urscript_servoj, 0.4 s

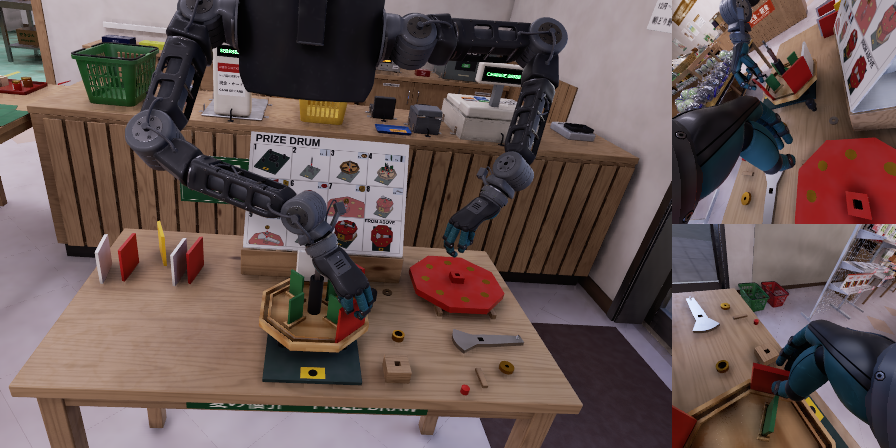R joints 46 15 -80 83 40 -45 41, 471 125 936, -20 22 -95, 81 58 -3, 23, tips 15 27 124, 24 66 125, 6 65 125, -10 41 64. L joints 44 101 -92 120 127 -23 -83, 282 388 972, 0 0 -100, -48 88 0, 16, tips 15 -31 124, 24 -62 125, 6 -62 125, -10 -40 66. Torso joints 528. Base. Camera 1208 -11 1516, -88 9 -47, 5 99 10
servoj([0.8103, 0.2578, -1.3908, 1.4526, 0.7056, -0.7846, 0.7183]) # right
rq_move(193) # right
set_thumb([0.015, 0.027, 0.124]) # right
set_index([0.024, 0.066, 0.125]) # right
set_middle([0.006, 0.065, 0.125]) # right
set_ring([-0.010, 0.041, 0.064]) # right
servoj([0.7615, 1.7619, -1.6084, 2.0953, 2.2126, -0.4069, -1.4538]) # left
rq_move(213) # left
set_thumb([0.015, -0.031, 0.124]) # left
set_index([0.024, -0.062, 0.125]) # left
set_middle([0.006, -0.062, 0.125]) # left
set_ring([-0.010, -0.040, 0.066]) # left
set_torso([0.528])
set_base([0.000, 0.000, 0.0000])

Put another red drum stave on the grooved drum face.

servoj([0.8344, 0.2950, -1.3665, 1.5492, 0.7170, -0.8548, 0.7416]) # right
rq_move(196) # right
set_thumb([0.015, 0.029, 0.124]) # right
set_index([0.024, 0.065, 0.126]) # right
set_ring([-0.010, 0.041, 0.066]) # right
servoj([0.7610, 1.7611, -1.6087, 2.0957, 2.2120, -0.4057, -1.4531]) # left
